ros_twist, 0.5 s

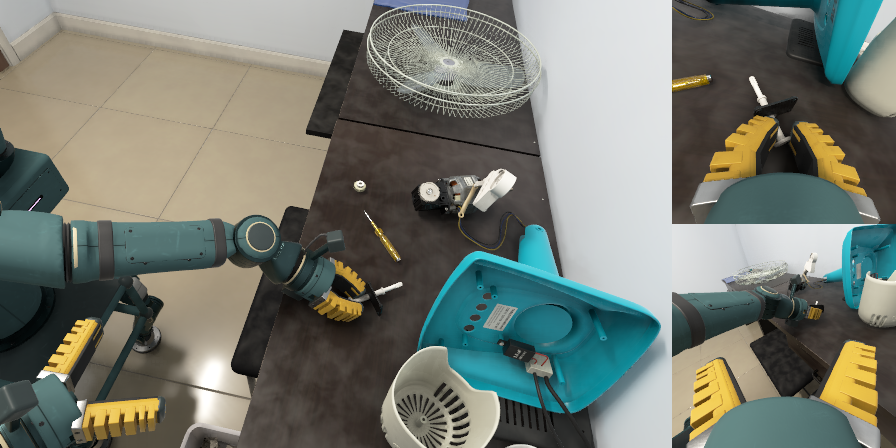R 532 -146 902, 50 83 -25, 85 -52 -3, 87. L 769 57 774, 85 -2 -53, 2 -100 9, 15. Camera 751 -262 1375, -5 61 -79, 98 19 8

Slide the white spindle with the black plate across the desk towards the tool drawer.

right_twist: {linear: {x: 0.000, y: 0.000, z: 0.000}, angular: {x: 0.00, y: 0.00, z: 0.00}}
right_gripper: {position: 0.087}
left_twist: {linear: {x: 0.000, y: 0.000, z: -0.002}, angular: {x: 0.00, y: 0.00, z: 0.00}}
left_gripper: {position: 0.030}
